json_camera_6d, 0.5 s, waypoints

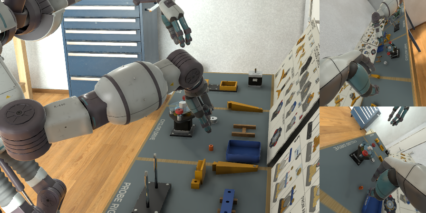R 147 52 1459, 38 87 30, 15 -38 91, 11, tips 22 36 153, 23 81 155, 9 54 92. L 79 -252 1815, 32 89 34, -39 -20 90, 50, tips 22 -23 153, 33 -93 155, 9 -93 155. Base. Camera 691, -4 -93 -37
{"right": {"position": [0.147, 0.052, 1.459], "rotation": [-0.912, 0.300, 0.280, 0.153, -0.384, 0.911], "gripper": 0.011, "thumb": [0.022, 0.036, 0.153], "index": [0.023, 0.081, 0.155], "middle": [0.009, 0.054, 0.092]}, "left": {"position": [0.079, -0.252, 1.815], "rotation": [-0.863, 0.420, -0.281, -0.390, -0.199, 0.899], "gripper": 0.050, "thumb": [0.022, -0.023, 0.153], "index": [0.033, -0.093, 0.155], "middle": [0.009, -0.093, 0.155]}, "base": [0.000, 0.000, 0.000]}

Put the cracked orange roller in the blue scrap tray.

{"right": {"position": [0.147, 0.065, 1.462], "rotation": [-0.918, 0.312, 0.246, 0.119, -0.377, 0.919], "gripper": 0.012, "thumb": [0.022, 0.035, 0.153], "index": [0.023, 0.080, 0.155], "middle": [0.008, 0.054, 0.093]}, "left": {"position": [0.080, -0.290, 1.862], "rotation": [-0.745, 0.497, -0.444, -0.557, -0.099, 0.824], "gripper": 0.050, "thumb": [0.022, -0.023, 0.153], "index": [0.033, -0.092, 0.154], "middle": [0.009, -0.093, 0.154]}, "base": [0.000, 0.000, 0.000]}
